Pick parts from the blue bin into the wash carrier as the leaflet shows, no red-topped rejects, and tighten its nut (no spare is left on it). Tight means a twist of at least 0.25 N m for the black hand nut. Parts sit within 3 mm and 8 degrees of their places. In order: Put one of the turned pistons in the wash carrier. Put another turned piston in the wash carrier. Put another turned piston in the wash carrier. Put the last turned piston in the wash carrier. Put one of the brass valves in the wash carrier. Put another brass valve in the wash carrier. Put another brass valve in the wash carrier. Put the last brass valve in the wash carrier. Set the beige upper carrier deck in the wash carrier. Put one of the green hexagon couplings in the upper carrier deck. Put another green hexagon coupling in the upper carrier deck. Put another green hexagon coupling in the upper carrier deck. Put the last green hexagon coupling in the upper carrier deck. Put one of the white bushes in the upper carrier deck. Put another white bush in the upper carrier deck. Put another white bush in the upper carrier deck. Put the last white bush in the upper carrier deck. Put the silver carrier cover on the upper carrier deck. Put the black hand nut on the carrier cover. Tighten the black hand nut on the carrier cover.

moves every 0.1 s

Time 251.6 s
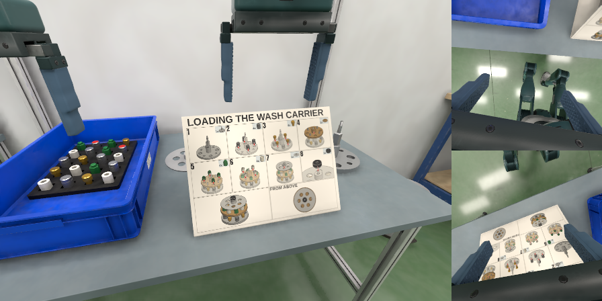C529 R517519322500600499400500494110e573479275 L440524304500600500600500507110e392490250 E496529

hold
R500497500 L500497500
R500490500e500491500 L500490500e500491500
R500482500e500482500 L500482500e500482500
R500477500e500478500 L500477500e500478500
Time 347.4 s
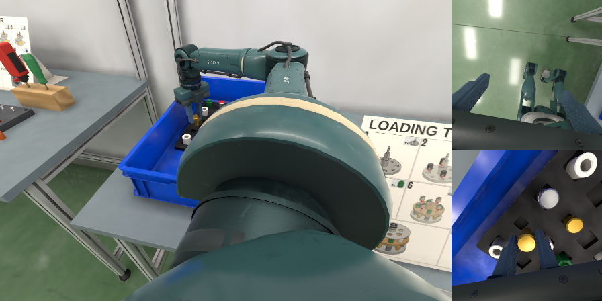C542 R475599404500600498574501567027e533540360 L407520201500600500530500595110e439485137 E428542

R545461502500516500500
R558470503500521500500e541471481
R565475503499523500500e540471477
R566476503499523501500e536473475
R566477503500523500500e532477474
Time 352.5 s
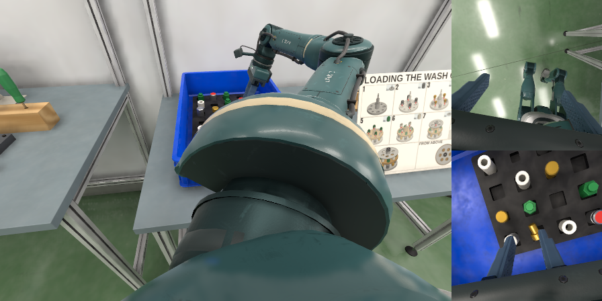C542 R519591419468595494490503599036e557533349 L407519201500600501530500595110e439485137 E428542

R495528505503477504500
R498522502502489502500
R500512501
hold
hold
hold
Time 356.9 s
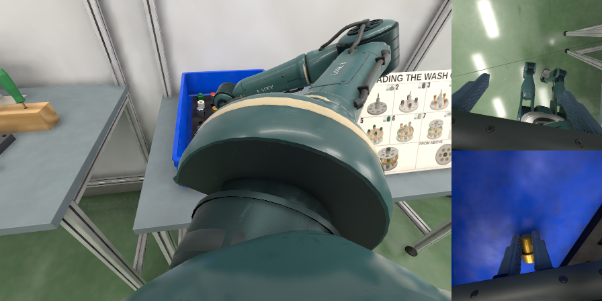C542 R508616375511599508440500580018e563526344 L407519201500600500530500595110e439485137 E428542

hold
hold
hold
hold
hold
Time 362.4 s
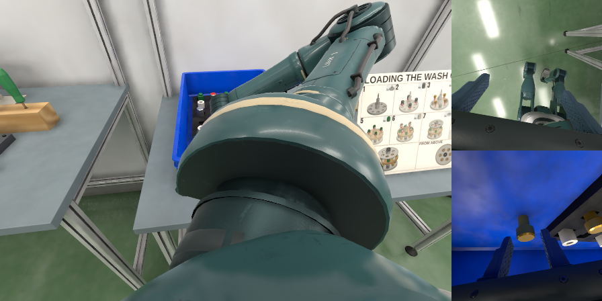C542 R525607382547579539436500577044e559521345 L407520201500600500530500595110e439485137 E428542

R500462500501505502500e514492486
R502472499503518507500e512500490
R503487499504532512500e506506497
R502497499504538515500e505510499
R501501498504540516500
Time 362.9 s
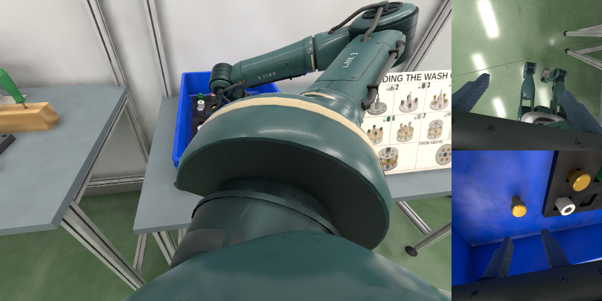C542 R525595382547585523474488596044e564521341 L407519201500600500530500595110e439485137 E428542

R501502498505540516500
R500501499505540516500
R500501499505540516500
R499502500505540516500e511507491
R499502500504540516500
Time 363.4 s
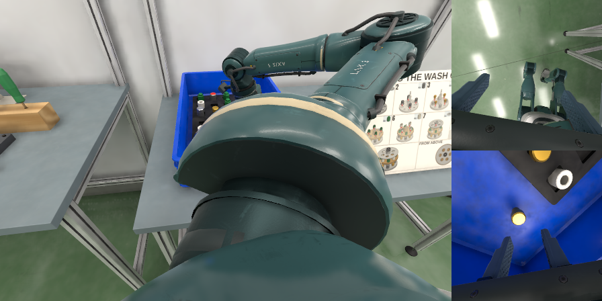C542 R525596381528596502552483584044e569524337 L407519201500600500530500595110e439485137 E428542

R498502501504540516500
R498505501505540516500e514507485
R498510501505537515500e514510485
R499516501503525510500e509510491
R499518501502512505500e503505497
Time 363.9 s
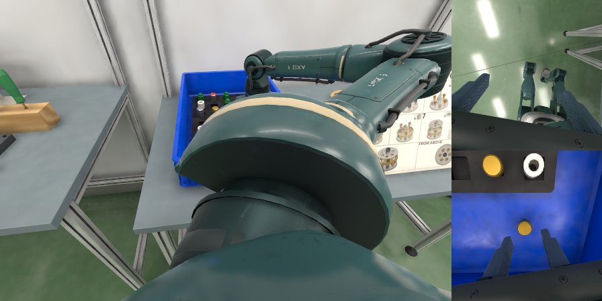C542 R524601381502600499595499531044e575529331 L407520201500600500530500595110e439485137 E428542

R500512501501505502500
R500504500
hold
hold
R499508499
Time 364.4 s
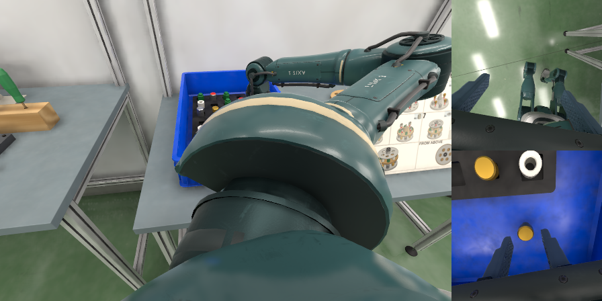C542 R524604382500600500596500527044e576529331 L407519201500600500530500595110e439485137 E428542

R499515499
R499518499
R499517500500499500460
R500511500500500500460
R500504500500500500462
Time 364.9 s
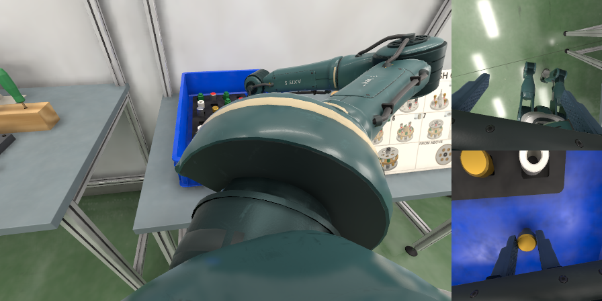C542 R524612381500600500596500527028e574530333 L407519201500600500530500595110e439485137 E428542

R500500500
hold
hold
R500489500
R500476500e504497494
R501460500e506496491
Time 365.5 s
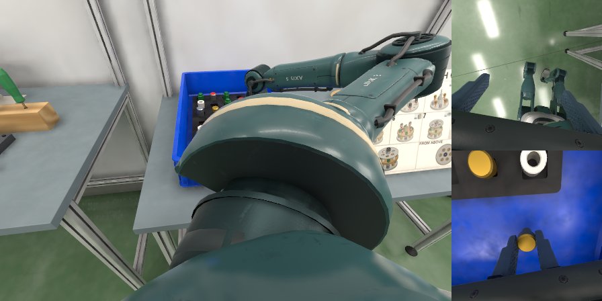C542 R524607381500600500596500527027e575529331 L407519201500600500530500595110e439485137 E428542

R503448502500502500500e506493490
R512446506500505500500e505491490
R523450511500509499500e504491491
R538464519500515500500e504494492
R550478526500521500500
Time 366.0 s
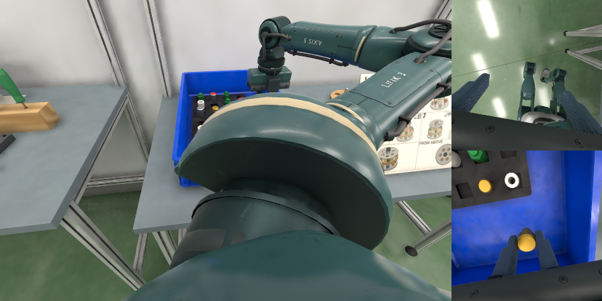C542 R533581387500600500599500514027e578525326 L407519201500600500530500595110e439485137 E428542

R559490530500524500500
R562497532500525500500
R561500531500524499500
R555500528501522499500e493505513
R543500521501517499500
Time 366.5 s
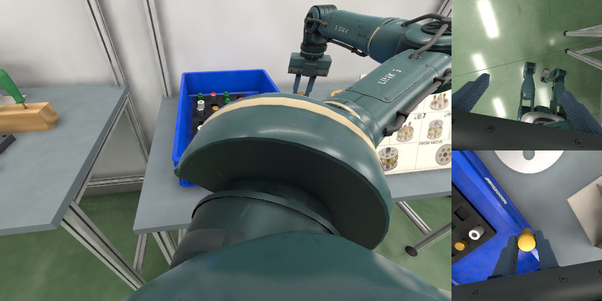C542 R565578403499600499595500469027e576525328 L407520201500600500530500595110e439485137 E428542

R528501514500511499500
R514501508500506499500
hold
hold
hold
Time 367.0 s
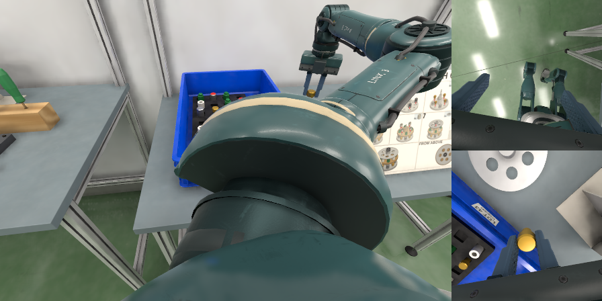C542 R573578406500600499591500459027e574526332 L407520201500600500530500595110e439485137 E428542

hold
hold
hold
R499500501
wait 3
B498499500
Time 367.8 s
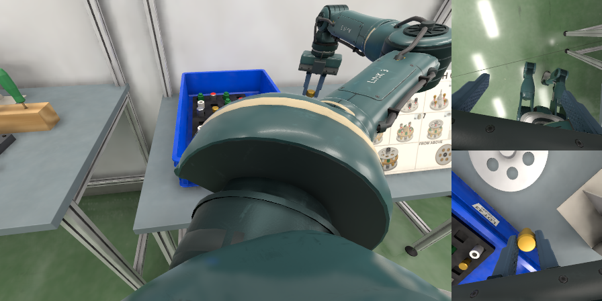C542 R572579407500600499591500459027e574526332 L407520201500600500530500595110e439485137 E428542

B495496500
B490493500
B484489500
B478486500
B473482500
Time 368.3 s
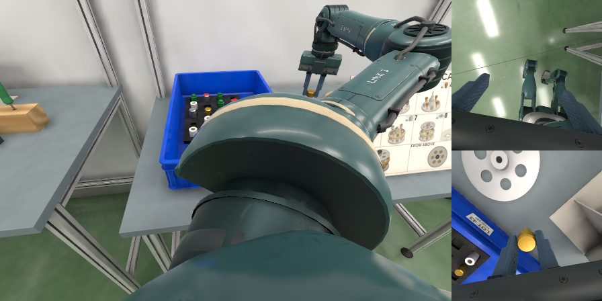C542 R572579407500600499591500459027e572526331 L407520201500600500530500595110e438485136 E428542

B469479500
B465476500
B460473500
B456471500
B453468500
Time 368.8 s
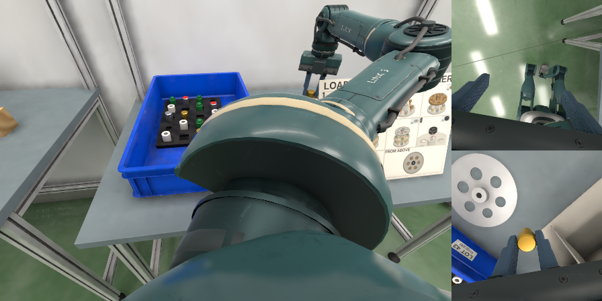C542 R572579407500600499591500459027e571526331 L407520201500600500530500595110e436485136 E428542

B450467499
R500500500 B448465499
B446464500
B445463500
B444462500
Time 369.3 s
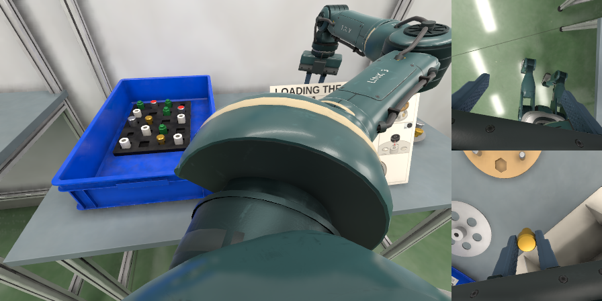C542 R572579407500600499591500459027e571526331 L407520201500600500530500595110e436485136 E428542

B443461500
B444462500
B444463500
B445463500
B447464499
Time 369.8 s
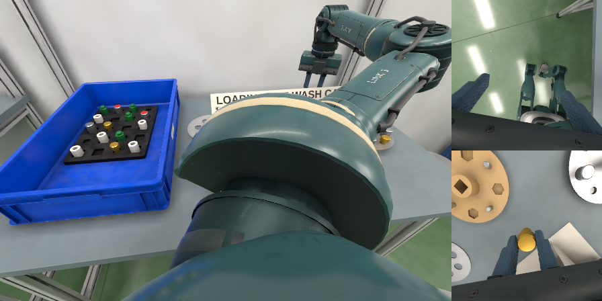C542 R572579407500600499591500459027e571526331 L407520201500600500530500595110e436485136 E428542

B450466499
B452468500
B455470500
B459473500
B463476500
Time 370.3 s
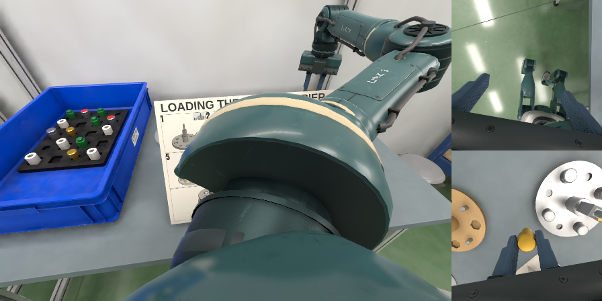C542 R572579407500600499591500459027e572526331 L407519201500600500530500595110e437485136 E428542

B468478500
B472481500
B477484500
B482488500
B488492500
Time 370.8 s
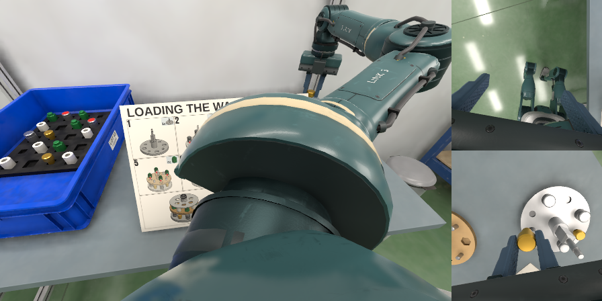C542 R572579407500600499591500459027e573526331 L407519201500600500530500595110e438485136 E428542

B493495500
hold
hold
hold
hold
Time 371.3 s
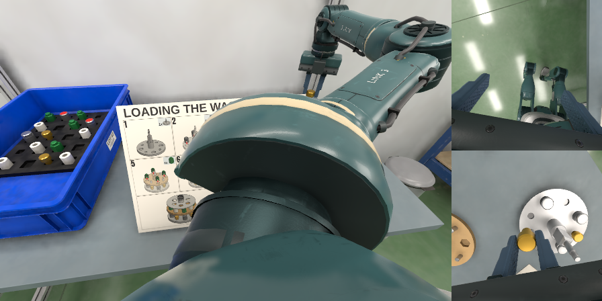C542 R572579407500600499591500459027e574526332 L407520201500600500530500595110e439485137 E428542

hold
hold
hold
R508499497500503500500
R519499493500507500500
R534500487500513500500
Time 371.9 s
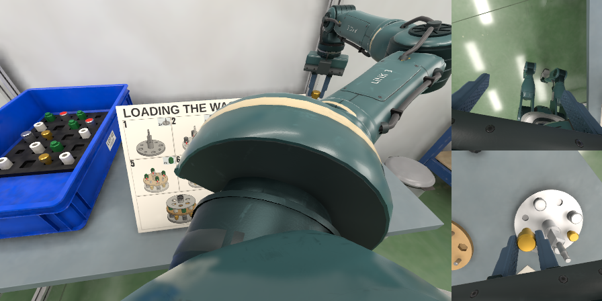C542 R578579405500600499588500453027e575525330 L407520201500600500530500595110e439485137 E428542

R545501483500518500500
R548507482501518500500
R544515483501517500500
R532526487500513500500e508518493
R519535493500507499500e505520496
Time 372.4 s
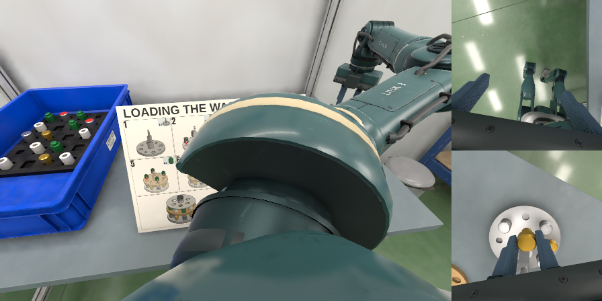C542 R599588396499600500570501429027e580530324 L407520201500600501530500595110e439486137 E428542

R509540497500503499500e503520501
R503539499
R500533500
R500524500
R499512500
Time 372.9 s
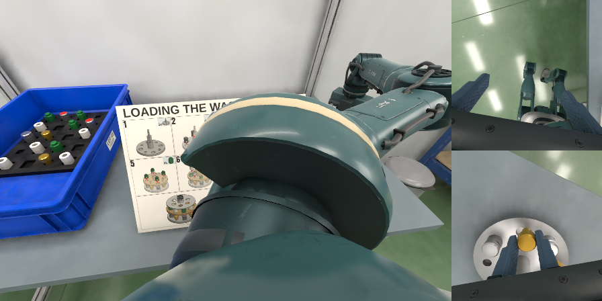C542 R601605396500600500569500428027e581539324 L407520201500600500530500595110e439485137 E428542

R499503500
hold
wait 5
R497499501499500501500
R494499502499500502500
R493502503
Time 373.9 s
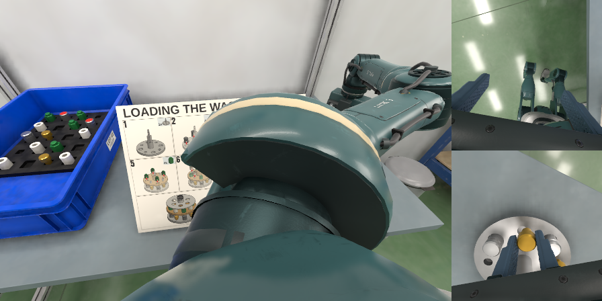C542 R600605396499600499569500428027e580539325 L407520201500600500530500595110e439485137 E428542

R494505503
R496508502
R499510501
R500510500
R500509500
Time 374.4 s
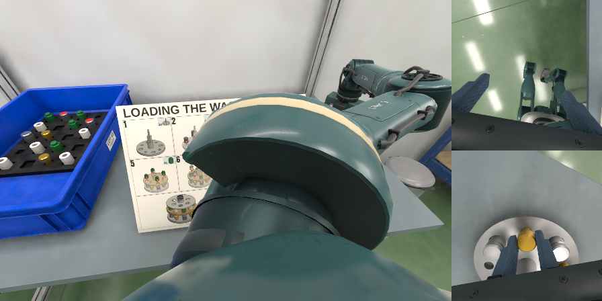C542 R598610397499600499569500428027e580541326 L407520201500600500530500595110e439485137 E428542

R499506499
hold
hold
R500501499499500501511
hold
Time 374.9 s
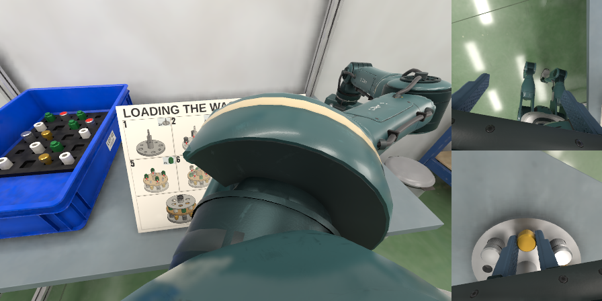C542 R598611397499600499569500428028e579542326 L407520201500600500530500595110e439485137 E428542

hold
R499499500500500500500
R500494500
R500485500
R497472500500499500500
